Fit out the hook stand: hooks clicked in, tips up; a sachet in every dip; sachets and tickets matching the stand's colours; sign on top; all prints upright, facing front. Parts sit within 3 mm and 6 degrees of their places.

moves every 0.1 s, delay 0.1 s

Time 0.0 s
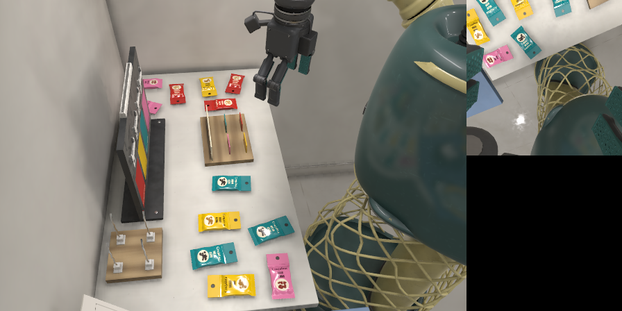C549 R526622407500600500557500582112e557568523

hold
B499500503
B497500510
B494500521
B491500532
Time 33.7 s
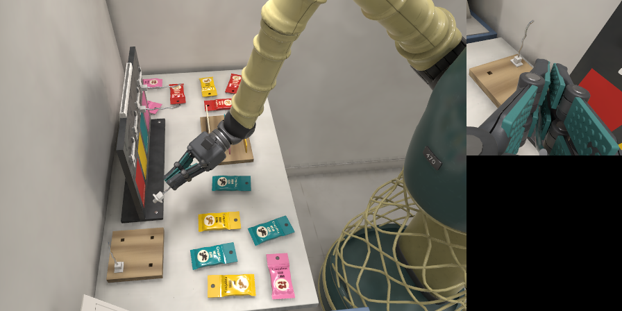C549 R462694407419525448444489582003e541565428

R497493560487527517500
R497494557488526515500
R498496546491521512500
R499497532493515509500
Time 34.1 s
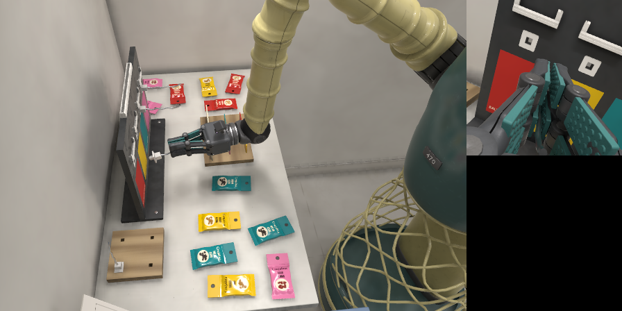C549 R461690434402496483483497598003e531573438

R500499516496508505500
R499500506
hold
hold
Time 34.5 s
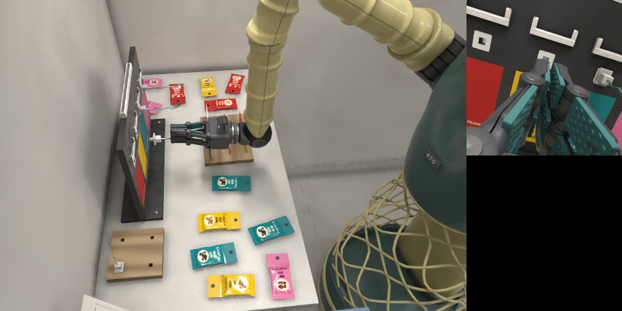C549 R461690438401491490490500599003e529575441

R494490499
R487481499
R484483499
R484490499
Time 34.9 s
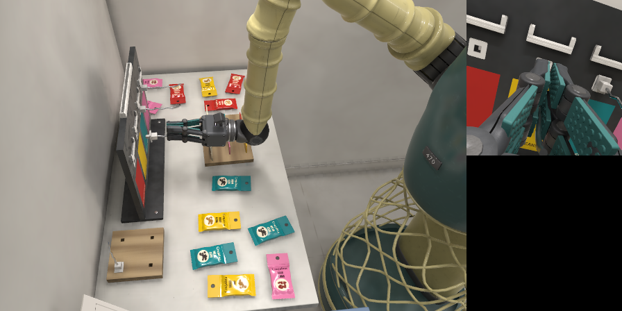C549 R456684438401491490490500599003e532571442

R487497499500501500500
R490499499
R493499499
R492499499
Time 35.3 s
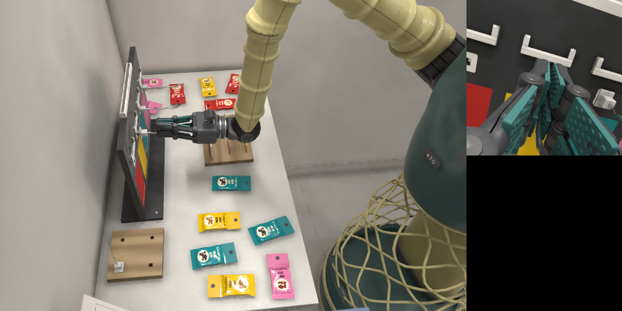C549 R452684437401491490490500600003e532571442

R492499499
R493499499
R493499500
R494499500
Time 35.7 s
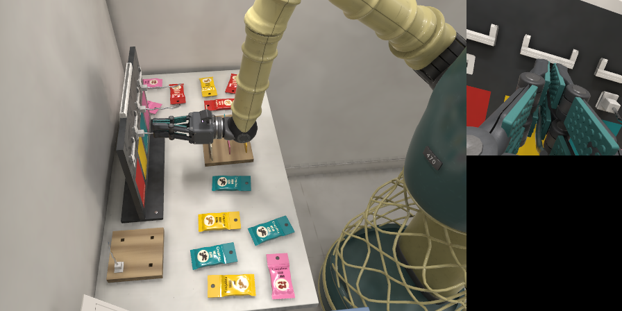C549 R450684437401492490490500600003e532571442

R498499501
R501499501
R502499501500500501500
hold
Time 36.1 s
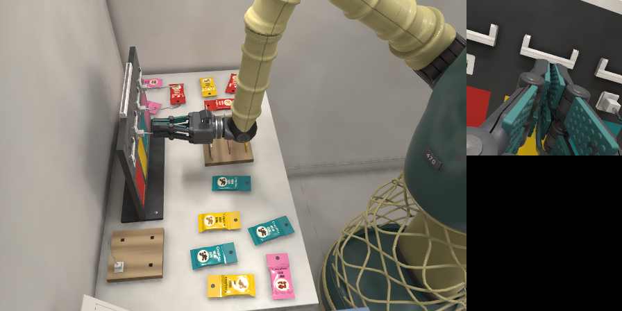C549 R450684437401491490490500599003e532571442

hold
R501499500500500500500
hold
hold
hold
R501499500
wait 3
R501499500500500500524
hold
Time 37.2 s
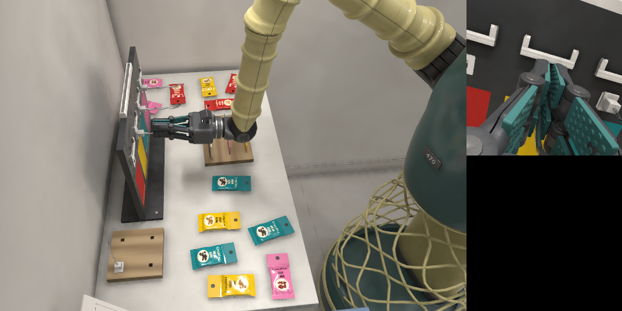C549 R450684437401491490490500599005e532571442

hold
hold
R503500500
R517500502500500501500
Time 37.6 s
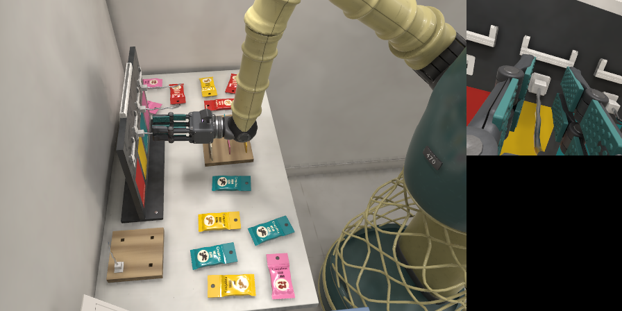C549 R451684437401492490490500599030e532571442

R533499503
R547499504
R551500500499502498500
R538500481494506491500
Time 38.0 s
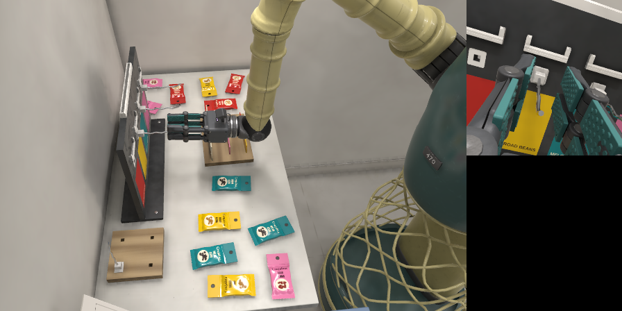C549 R466684439401492490490500600030e534568442

R521500460490510484500
R507500446488513480500
R498500442486514478500
R492501443485514477500
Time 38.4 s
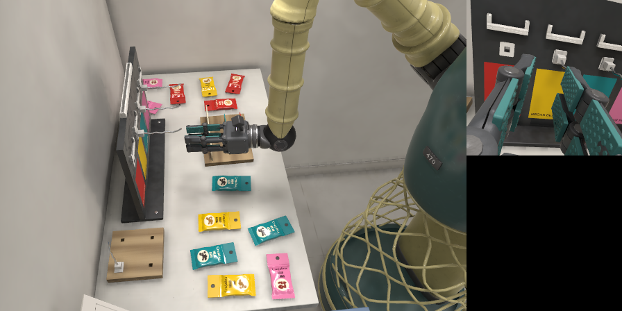C549 R474684418402519508512518598030e544557442

R489501447485514477500
R486502451485515477500e504494507
R482502455485515478500
R478503459484516478500
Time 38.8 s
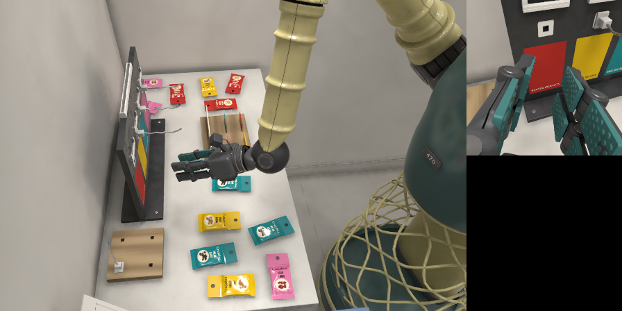C549 R469685398416549521538529588030e546554443

R476504464484517479500
R473505467484517480500e473527515
R470506470484517480500e467536518
R468507474485518481500e465542515
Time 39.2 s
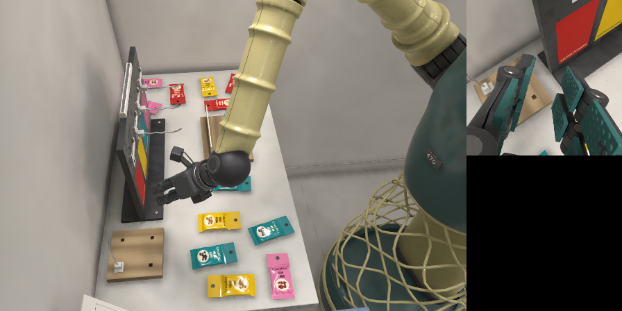C549 R456687380445580523572531563030e535565447

R467508475485519481500e466548510
R466508475485519481500e468551504
R466508476485518482500
R466507477486518482500
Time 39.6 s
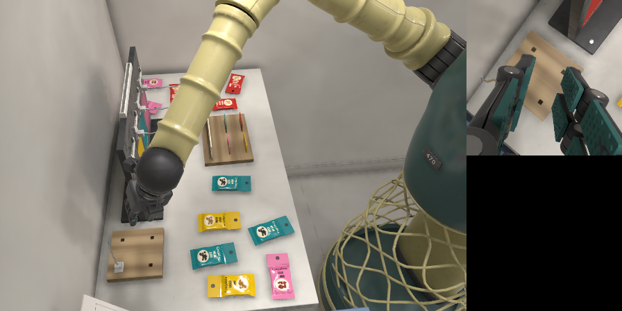C549 R443689370473595516591520537030e521587449

R469508478487517483500
R476507482489514487500
R484505489493510491500
R493502496497505496500
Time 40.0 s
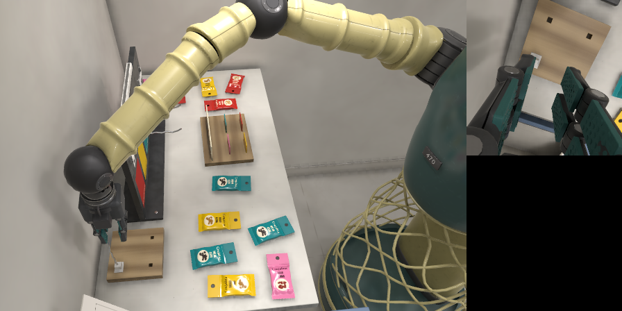C549 R431692361498600502599502512030e515607442

hold
R501500500
hold
R499504501
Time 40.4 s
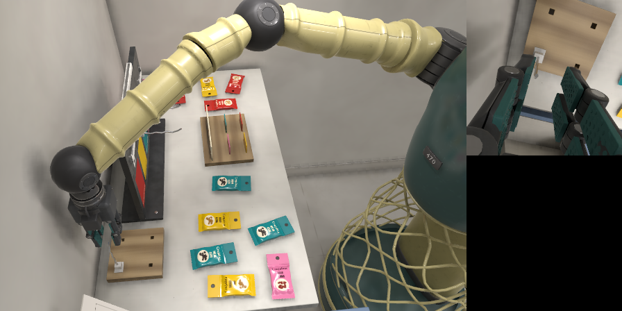C549 R430692360500600500600500510030e514608442

R496516503
R493530505
R495542503
R498546501
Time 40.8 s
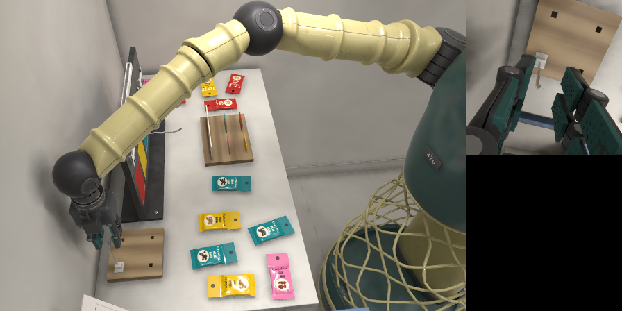C549 R428701361500600500600500510030e512615441

R501540500e497519496
R501528500e499512497
R501513500
R500504500
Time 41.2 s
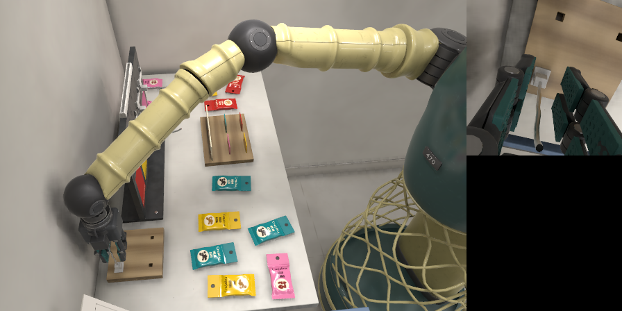C549 R428716361500600500599500510030e511622439

R500500500
R501500500500500500470
hold
R500500500
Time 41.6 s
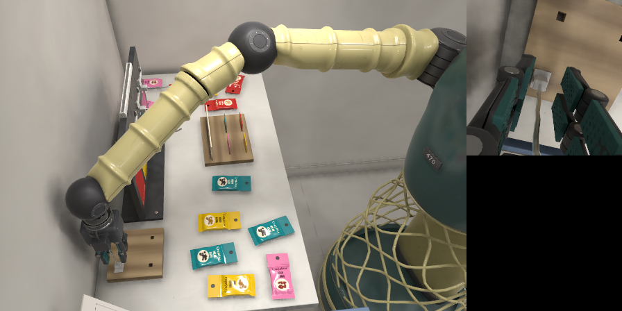C549 R428717361500600500600500510024e511622439

hold
hold
hold
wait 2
R501484501
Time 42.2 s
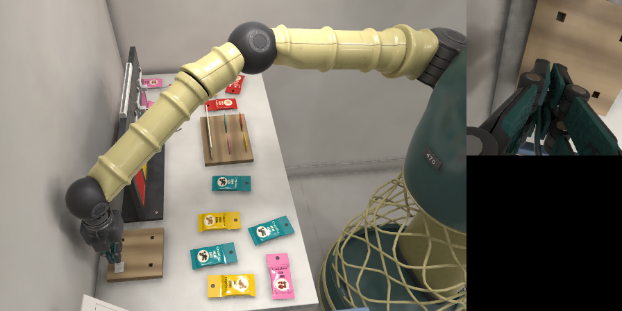C549 R428717361500600500600500510003e511622439

R503470503501498502500
R514470512505490507500
R527480522509482512500
R534486529512477515500
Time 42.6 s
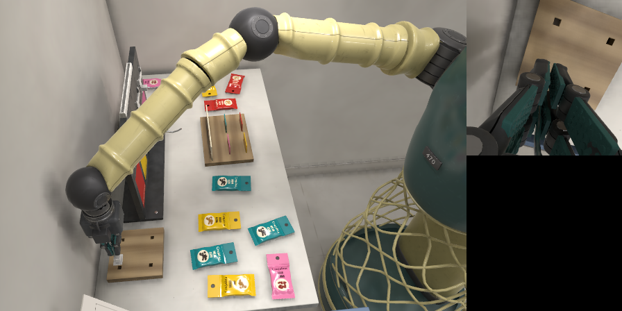C549 R432707365492600505598507520003e514605447

R536488531513476516500e521439520
R534489531513476516500e525441512
R532489530514476517500e528445504
R529490530515477519500e530450494
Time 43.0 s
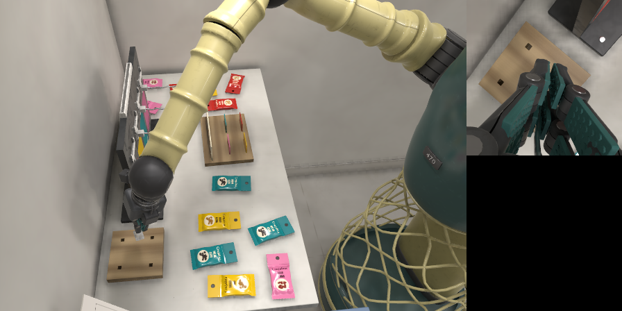C549 R448702380459590515576524561003e525579454

R525490529515479520500e531456486
R520490528516481521500e528464480
R516491528516482523500e522475480
R512491527515483524500
